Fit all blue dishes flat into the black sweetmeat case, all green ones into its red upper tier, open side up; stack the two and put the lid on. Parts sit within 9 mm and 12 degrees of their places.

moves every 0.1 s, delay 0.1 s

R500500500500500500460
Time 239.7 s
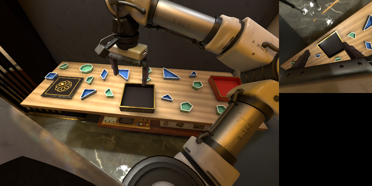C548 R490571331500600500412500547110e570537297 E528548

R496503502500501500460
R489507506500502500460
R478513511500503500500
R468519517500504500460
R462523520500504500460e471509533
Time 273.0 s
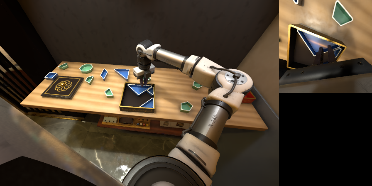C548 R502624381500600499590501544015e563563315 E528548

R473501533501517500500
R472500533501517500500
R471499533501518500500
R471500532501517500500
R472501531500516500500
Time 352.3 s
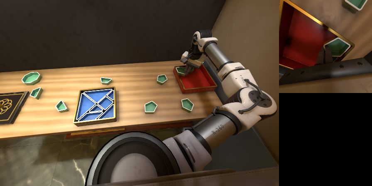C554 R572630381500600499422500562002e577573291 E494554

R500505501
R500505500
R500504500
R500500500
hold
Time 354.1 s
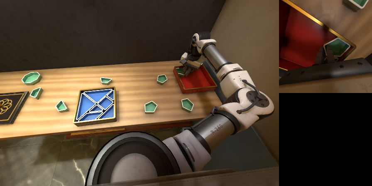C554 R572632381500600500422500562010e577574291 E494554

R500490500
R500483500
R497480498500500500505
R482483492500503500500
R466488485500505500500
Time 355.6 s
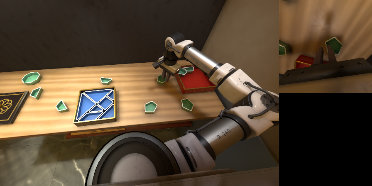C554 R536626365501600500434500575015e579570286 E494554

hold
hold
R500504501
R500509502
R500512502
R500512501
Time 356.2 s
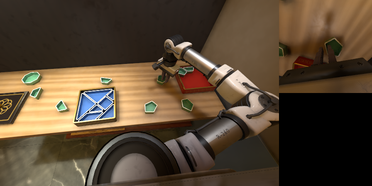C554 R536630366500600500434500575015e579572286 E494554

R500511500
R500510500
R500508500
R500504500500501500500
R500501500
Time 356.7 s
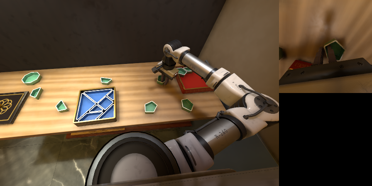C554 R536634366500600500434500576015e579574286 E494554

hold
R500500500500500500485
hold
hold
hold
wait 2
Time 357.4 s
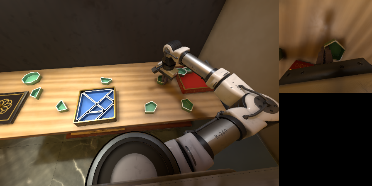C554 R536634366500600500435500576002e579574286 E494554

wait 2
R500497501
R500492501
R501481500
R505471500e500490499
R516466504
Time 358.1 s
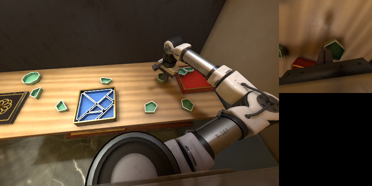C554 R537627366500600500435500576002e579571286 E494554

R530469508500502500500
R541481511
R547493513500502500500
R550500514500503500500
R550501514500503500500
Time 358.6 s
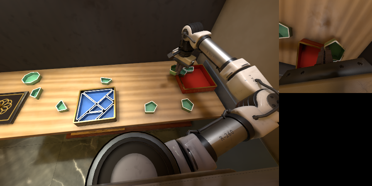C554 R559618372500600499438500578002e580567284 E494554

R551501513501503499500
R552500513501503499500
R550500513
R546501513500502499500
R540502511500503499500
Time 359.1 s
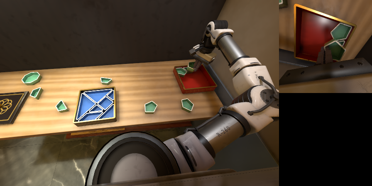C554 R586618379499600500441500581002e577567289 E494554

R532503508
R521506505
R512507503
R505505502
hold
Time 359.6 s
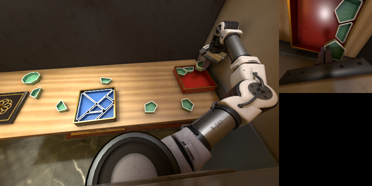C554 R596621381500600500443500582002e575568294 E494554

R500500500500501500500
hold
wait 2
R500501499
R500502499
R500504499
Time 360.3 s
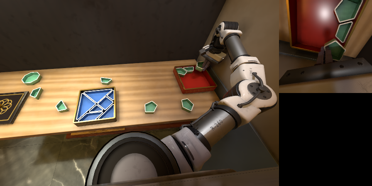C554 R596621381500600500443500582002e575569294 E494554

R499505500
R499506500
R500506499
R500506499
R500505500501500500500
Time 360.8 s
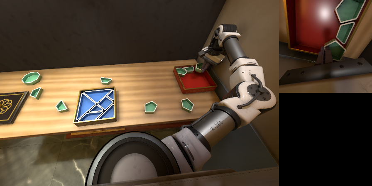C554 R596624381500600500443500582002e576570293 E494554

R500505500
R500505499
R500506500
R500505502
R500505503
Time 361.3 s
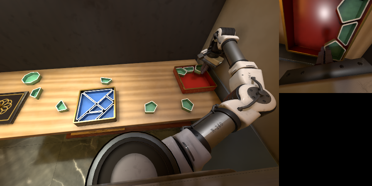C554 R596627381500600500443500582002e576572293 E494554

R501505503
R501505502
R501505502
R501505502
R500506501
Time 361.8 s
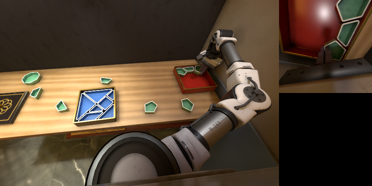C554 R597630382500600500443500582002e575573294 E494554

R500505501
R501503500
hold
hold
R500501500500500500514
R500501500500500500508
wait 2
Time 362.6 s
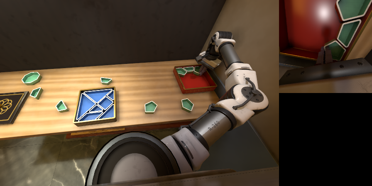C554 R597631383500600501443499582002e575574294 E494554

hold
hold
hold
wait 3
R500496500
R500490500
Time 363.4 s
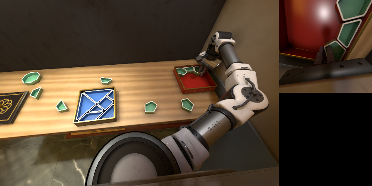C554 R596631382500600500443499582010e575574294 E494554

R500483500
R497479499500501500505
R479482497499507500500
R460488495499513500500
R450495495500517500500
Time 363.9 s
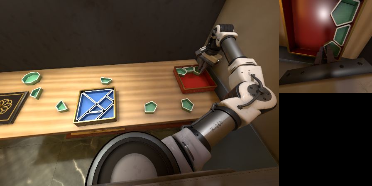C554 R588622381500600500452500588013e576569292 E494554

R448499496500518500500
R448501496500518500500
R447501495500518501500e501504498
R447500494500518501500
R448500494500518501500
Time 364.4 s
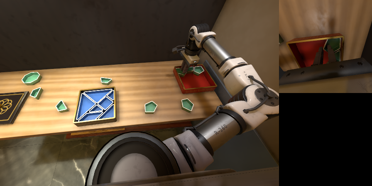C554 R560622379500600501484500599015e577569290 E494554

R448499495500518501500
R448498496499518501500
R447499496499518500500
R446500496500518500500
R447500496500518500500
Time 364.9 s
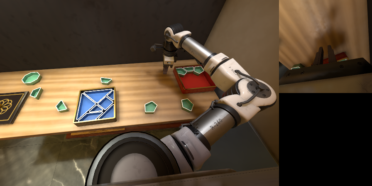C554 R531622376501600500518500598015e573567296 E494554

R448500496500518501500
R448500495500518501500
R447500494500518501500
R446500494500518500500
R447501495500518500500
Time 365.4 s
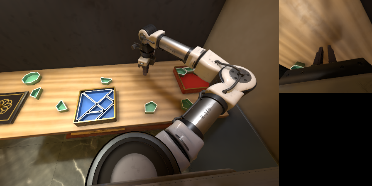C554 R502622374500600500549500587015e564565308 E494554

R447502496500518500500e476502525
R447502496500518501500e472501526
R446501495500518501500e470497525
R446500495500519500500e467497525
R446500496500518500500
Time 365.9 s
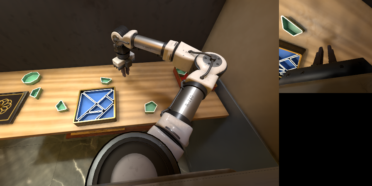C554 R473622371500600500576500565015e549564322 E494554

R447500496500518500500
R448500495500518500500
R450501495500517501500
R458503496501514501500
R468505498501512500500
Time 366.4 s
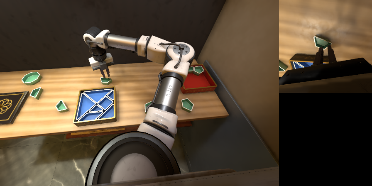C554 R446623369500600500592500539015e529563332 E494554

R480507499500508500500
R489508499
R496506499500501500500
hold
hold
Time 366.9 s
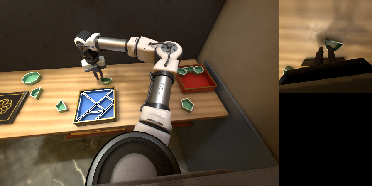C554 R440626368500600500595500531015e524564334 E494554

hold
R500504500500500501500
R500509500
R501512500
R500512500
R500511500
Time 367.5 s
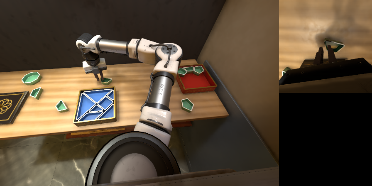C554 R440630368499600500595501531015e524566334 E494554

R500510500
R500508500
R499505501
hold
R500501500
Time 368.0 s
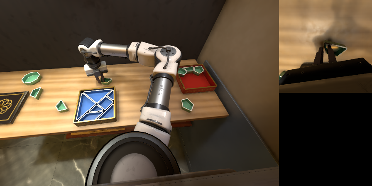C554 R440634368499600500595501531015e524568335 E494554

R501500500500500500485
hold
hold
hold
hold
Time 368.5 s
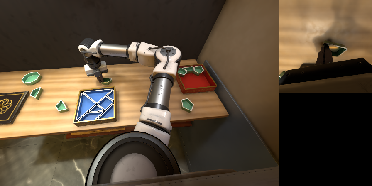C554 R440634368500600500595501531002e524568335 E494554

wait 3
R500497500
R500492500
R502479499
R507468499500498500500
R520465499500492500500
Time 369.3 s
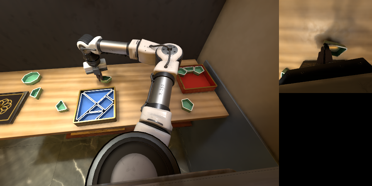C554 R442626368499600500595501532002e525564334 E494554

R533471498500486500500
R542483499500483500500e534497485
R544495499499481500500
R545500499499481499500
R545499499500481499500
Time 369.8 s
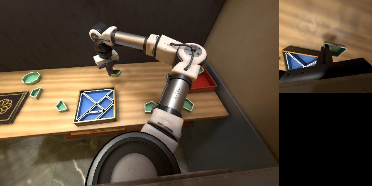C554 R463618367499600500580501560002e543562325 E494554

R545500499500481500500
R546502499500481500500
R547502499500481500500
R547501499500481500500
R546500498500481499500
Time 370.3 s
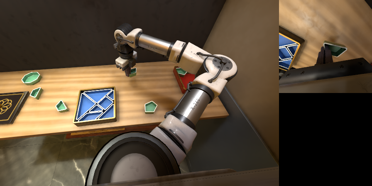C554 R488618367499600500554501584002e560564312 E494554

R545499497500480499500
R545499498500480500500
R546500498500481500500
R546500498500481500500
R545500498500481500500
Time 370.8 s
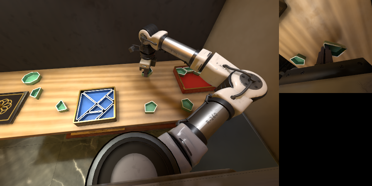C554 R513618366499600500519500598002e573566297 E494554

R545500499500481499500e514508478
R545500500500481499500e513507478
R545500499500481500500
R546500498500481500500
R547499499500481499500
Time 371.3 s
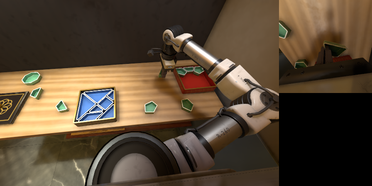C554 R538618365499600500484500599002e580569285 E494554

R546499500500480499500
R546501499500481500500
R544502499500482500500
R539502499500484499500
R533503499500486499500
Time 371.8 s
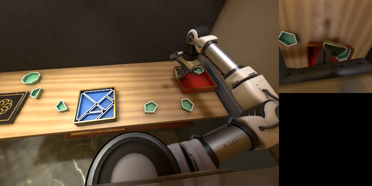C554 R561619364500600500452500588002e583570277 E494554

R522506499500490500500
R512508499500495500500
R505506500
hold
R500500500500499500500
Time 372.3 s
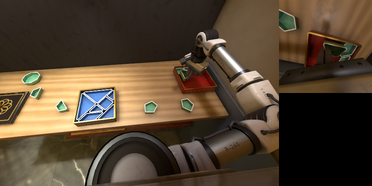C554 R568622364500600499443500582002e583572276 E494554

hold
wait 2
R499500500
R499502501501501500500
R499504501
R500505500500500500500
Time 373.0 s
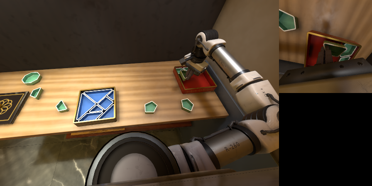C554 R568622364500600500443500582002e583572275 E494554

R500506499
R500506499
R500506500
R500505500
R500505500
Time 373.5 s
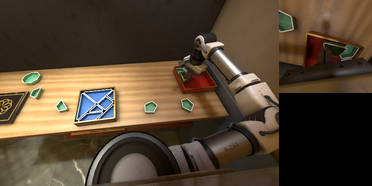C554 R568625364500600500443500582002e583574275 E494554

R501505500
R500506501
R499506501
R498506501
R499505501
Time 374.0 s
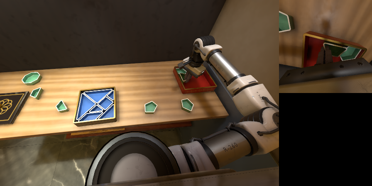C554 R568628364500600500443500582002e583575275 E494554

R499505501
R499506501
R499506501
R500504501
R500503501
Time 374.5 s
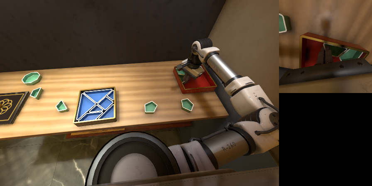C554 R567632365500600500443500582002e583576276 E494554

hold
R500500500
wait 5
R500500500500500500514
R500500500500500500508
hold
hold
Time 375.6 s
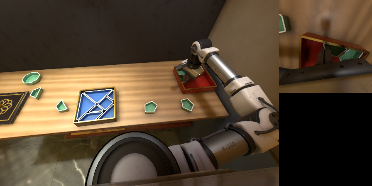C554 R567632365500600500443500582002e583576276 E494554

hold
hold
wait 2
R500495500
R500489500
R500483501
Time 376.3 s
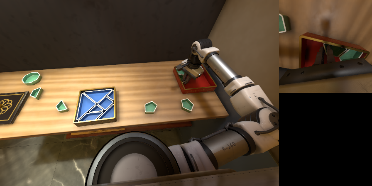C554 R567630365500600500443500582010e583575276 E494554

R496480500500500500505
R478483498500503500500
R459488496500505500500
R448494495500506500500
R446499495500507500500
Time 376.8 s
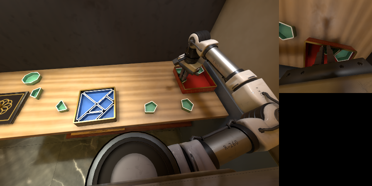C554 R555622364500600500447500585015e582571278 E494554

R446501494500507501500
R447501493499507501500
R448500493499507500500
R447501493500507500500e490501522
R447501493500507501500
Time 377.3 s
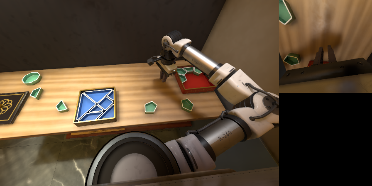C554 R526622361501600500459500591015e578570288 E494554

R446500493500507501500
R445499494500507500500
R445499494500507500500
R446499494500507500500
R447499493500507501500
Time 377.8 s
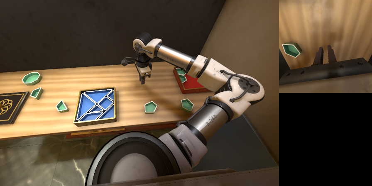C554 R497622357500600500472500596015e568568305 E494554

R447499493500506501500
R447500494500506500500
R447500495500507500500e464501532
R446500495500507501500e462501530
R447501494500507501500e461498527
